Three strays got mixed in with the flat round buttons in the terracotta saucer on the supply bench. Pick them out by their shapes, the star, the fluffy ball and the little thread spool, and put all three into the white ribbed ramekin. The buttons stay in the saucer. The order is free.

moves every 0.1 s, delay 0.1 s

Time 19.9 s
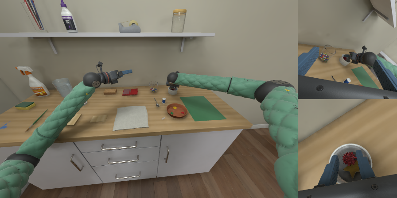C534 R558607463524569569595500467035e641554344 L463556413568507573568456441110e353624301

R477484457499488500500e510494492
R475491453499487500500e511500491
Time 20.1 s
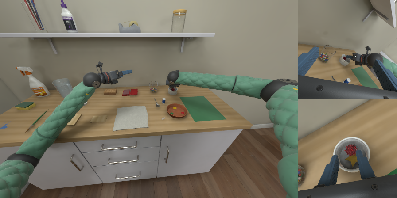C534 R554603456518569570597500475035e644551342 L463556413568507573568456441110e353624301

R474493452498486500500e512499490
R474496453498486500500e509499492
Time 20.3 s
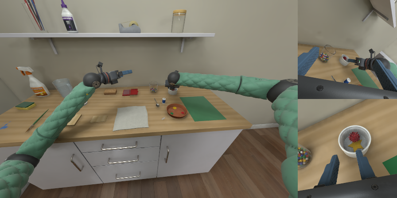C534 R549601446511569571599500484035e648551339 L463556413568507573568456441110e353624301

R475498455498487500500
R477499458499488500500
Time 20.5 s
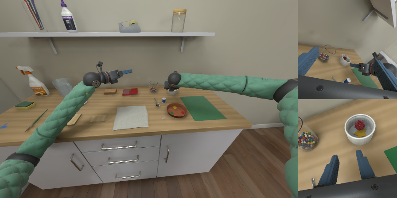C534 R544600436504570571600499494035e651549337 L463555414568507573568456441110e353624301

R480501461499489500500
R482502466499490500500e502502498
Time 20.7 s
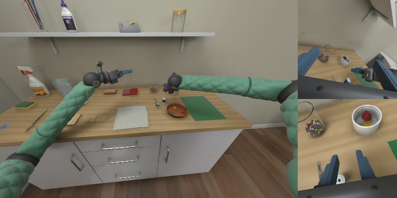C534 R539600428498571571600499503035e653549335 L463555414568507573568456441110e353624301

R484502471498491500500e501501499
R487501476499493500500e500500500
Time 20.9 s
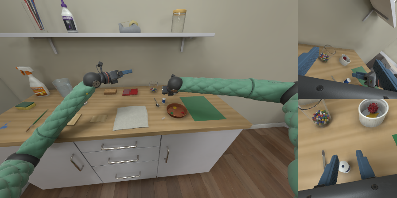C534 R535601421494571570600499510035e654550334 L463556414568507573568456441110e353624301

R491501482499495500500e499503501
R495498490
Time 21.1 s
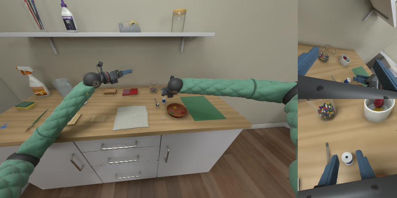C534 R533601417490572569599499515035e655550333 L463556414568507573568456441110e353624301

hold
hold
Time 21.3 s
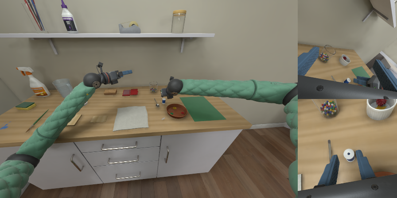C534 R532602415489572569599499516035e656550333 L463557414568507573568456441110e353624301

hold
R499506503500500501505
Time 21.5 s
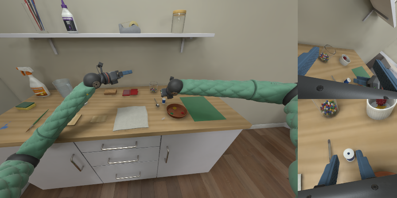C534 R532602415489572569599499516035e656550333 L463557414568507573568456441110e353624301

R498513507
R498517509
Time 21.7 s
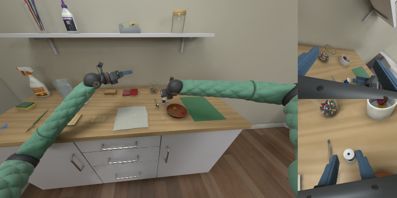C534 R532605416489572568599500516035e656551333 L463556414568507573568456441110e353624301

R498517510
R499517508e492509508
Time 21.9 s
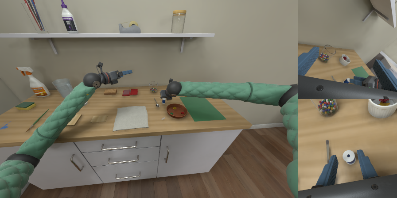C534 R532608419489572568599500516040e655553334 L463557414568507573568456441110e353624301

R499513507e494506506
R499508505e494504506
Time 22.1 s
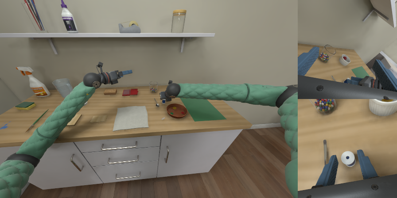C534 R532612420489572568599500516040e654555335 L463556414568507573568456441110e353624301

R498505502e495504505
R499502500
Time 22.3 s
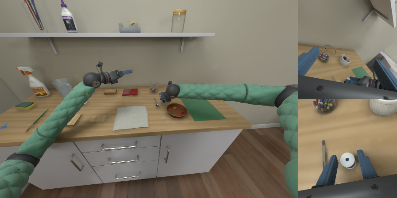C534 R532613422489572569599500516040e653555335 L463556414568507573568456441110e353624301

R500500500
hold
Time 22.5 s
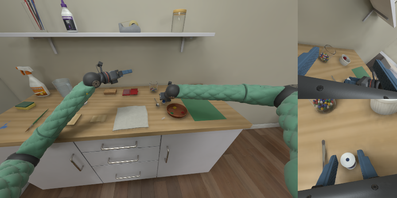C534 R531614422489572569599500516040e653555335 L463556414568507573568456441110e353624301

hold
R500499499500500500479
hold
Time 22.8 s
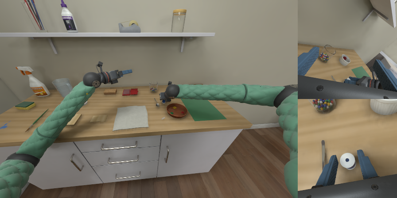C534 R531614422489572569599500516040e653555335 L463556414568507573568456441110e353624301

hold
hold
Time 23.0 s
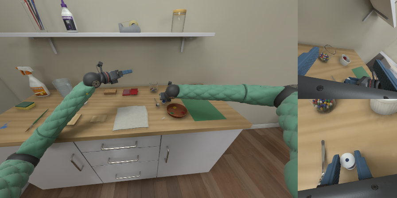C534 R532614422489572568599500516027e653555335 L463556414568507573568456441110e353624301

hold
R499498499500500500492
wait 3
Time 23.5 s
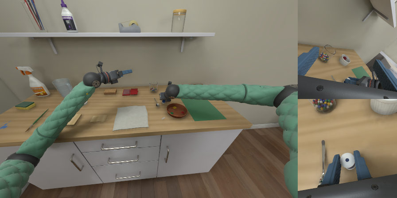C534 R531614422489572568599500516027e652555336 L463556414568507573568456441110e353624301

R500489498
R501480499
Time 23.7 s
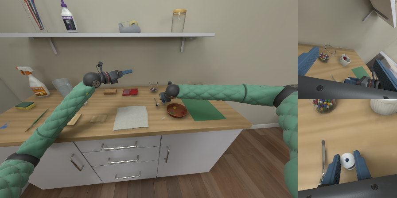C534 R531614422489572568599500516027e652555336 L463556414568507573568456441110e353624301

R503470503
R506466509500501500500e499487501
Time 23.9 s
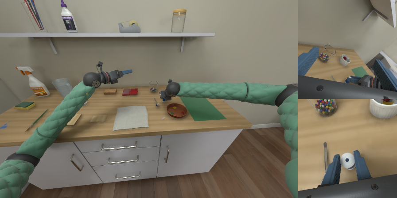C534 R532609422489572568599500516027e653554335 L463556414568507573568456441110e353624301

R515467520500504500500e497486502
R523472531500508500500e495489504
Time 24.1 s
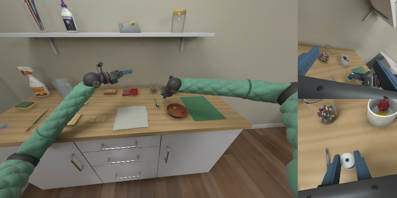C534 R534602425489572568599501515027e653551335 L463556414568507573568456441110e353624301

R528483537500510500500e493496506
R528489539501510499500e491498508
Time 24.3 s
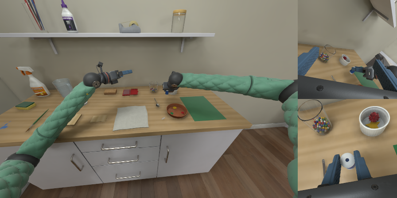C534 R539597433494572569600501508027e654548335 L463556414568507573568456441110e353624301

R528496536501509499500e490502509
R525499532501508500500e490504509
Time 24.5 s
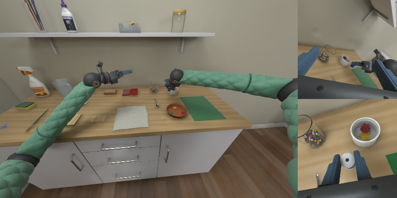C534 R545596441499572569600500501027e653547335 L463556414568507573568456441110e353624301

R523501529501508500500
R519501524500506500500
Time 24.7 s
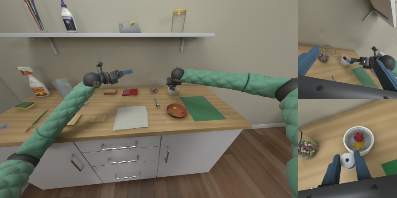C534 R549596447502572569600500497027e652547336 L463556414568507573568456441110e353624301

R515501520500505500500
R512501516501504500500
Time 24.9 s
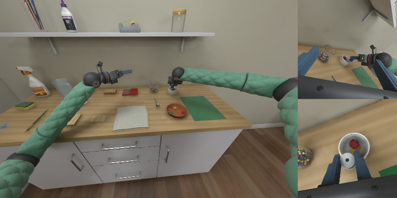C534 R554597453506572569600500491027e651548337 L463556413568507573568456441110e353624301

R507500508501503499500
hold
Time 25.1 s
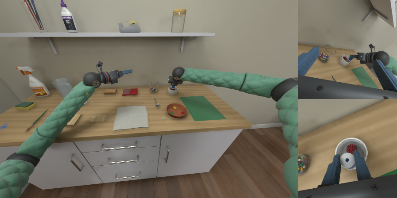C534 R557598457508572569599500488027e650548337 L463556413568507573568456441110e353624301

R499498499500500500500
R499498499
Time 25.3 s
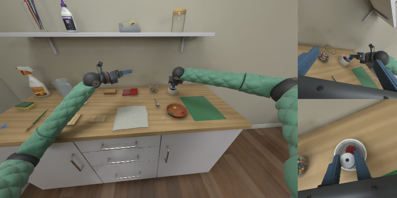C534 R557598457509572569599500488027e650548338 L463556413568507573568456441110e353624301

R500499499
R500504502
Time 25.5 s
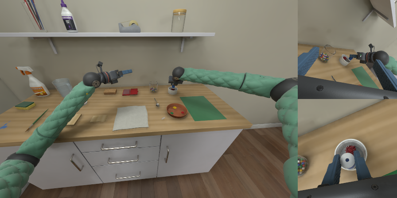C534 R557598457508572569599500488027e650549338 L463556413568507573568456441110e353624301

R500511506
R499517508e491508508
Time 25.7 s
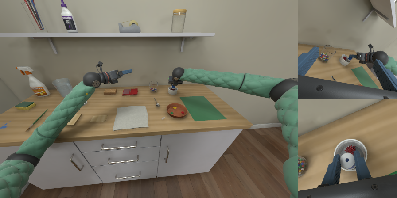C534 R557599458508572569599500488027e649549338 L463556413568507573568456441110e353624301

R499519506e491508508
R499517503
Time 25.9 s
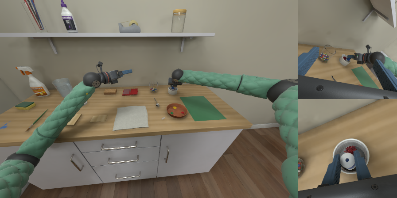C534 R557604460508572569599500488027e648551339 L463556413568507573568456441110e353624301

R500515500
R500512499
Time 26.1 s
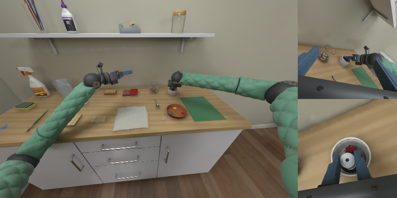C534 R557608460509572569599500488027e648553339 L463557413568507573568456441110e353625300

R499507499
R499502499
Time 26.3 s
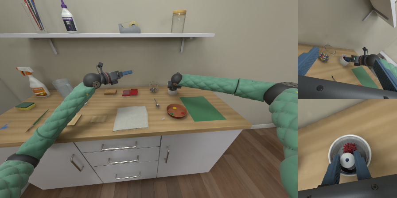C534 R557611460508572569599500488027e647554340 L463557413568507573568456441110e353625300

hold
hold
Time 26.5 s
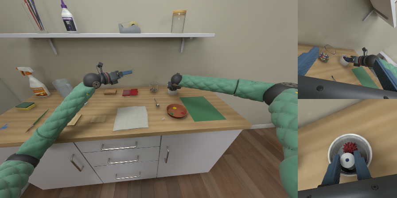C534 R557612460508572569599500488027e647555340 L463557413568507573568456441110e353625300

hold
R499499499500500500514
R499499499500500500504
hold
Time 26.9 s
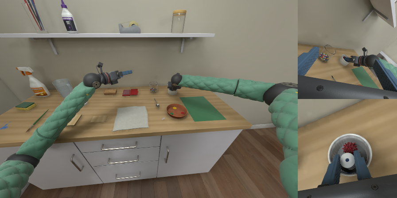C534 R557612460508572569599500488027e647555340 L463557413568507573568456441110e353625300

hold
R500497498
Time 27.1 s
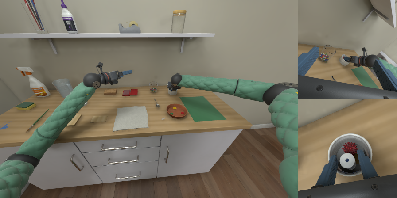C534 R557612460508572569599500488041e647555340 L463557413568507573568456441110e353625300

R500490498
R499481496
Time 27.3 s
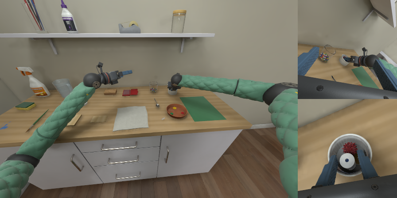C534 R557612460508572569599500488041e647555340 L463557413568507573568456441110e353625300

R498473490
R498469483501500500500e503489497
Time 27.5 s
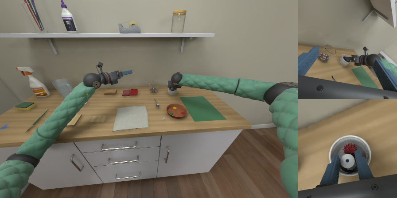C534 R557608460508572569599500488031e648554339 L463557413568507573568456441110e353625300

R497468474e505488495
R496469468501500500500e507489493
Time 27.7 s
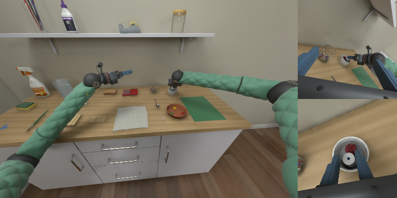C534 R557604458508572569599500488031e649551338 L463557413568507573568456441110e353625300

R495472467502500500500
R496475469
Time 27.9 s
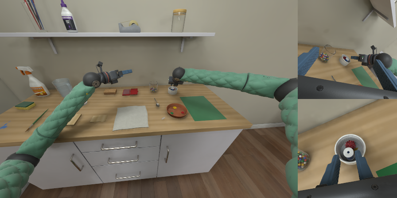C534 R556595450508571570599500488031e652547335 L463556413568507573568456441110e353624301

R496478473501500500500
R497480477
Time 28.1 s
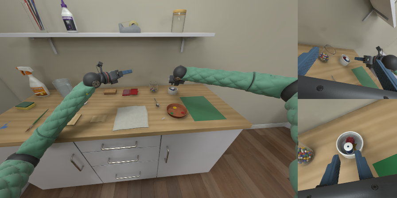C534 R555590444508570571599501488031e655546333 L463556413568507573568456441110e353624301

R497484481501500499500
R497487484
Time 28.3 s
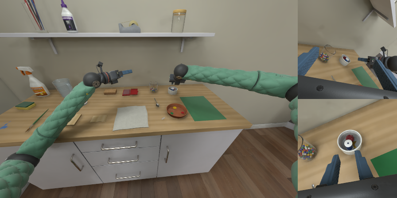C534 R554586439508569571599501488031e656545331 L463556414568507573568456441110e353624301

R498492490
hold
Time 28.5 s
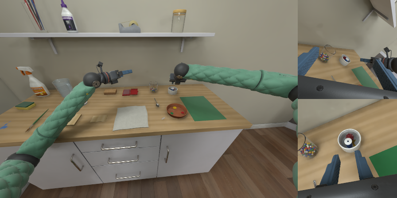C534 R554584436509569572599500488031e657544330 L463556414568507573568456441110e353624301

hold
hold
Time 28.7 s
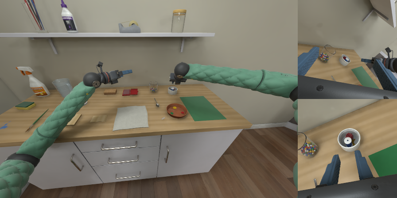C534 R554583435509569572599500488031e658544330 L463556414568507573568456441110e353624301

hold
hold
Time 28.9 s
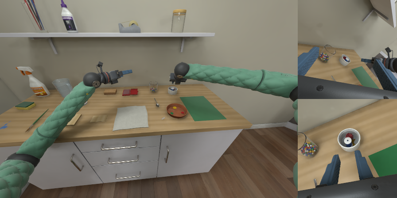C534 R554583435509569572599500488031e657544330 L463556414568507573568456441110e353624301

hold
hold
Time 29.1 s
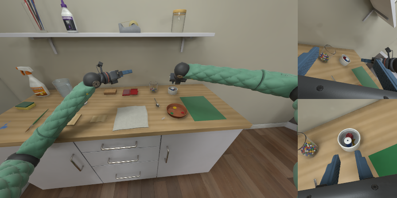C534 R554583435509569572599500488031e657544330 L463556414568507573568456441110e353624301

hold
hold
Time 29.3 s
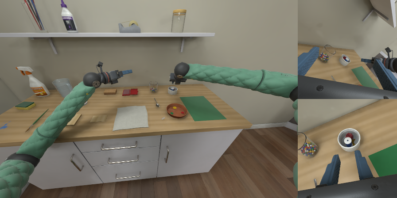C534 R554583435509569572599500488031e657544330 L463556414568507573568456441110e353624301

done
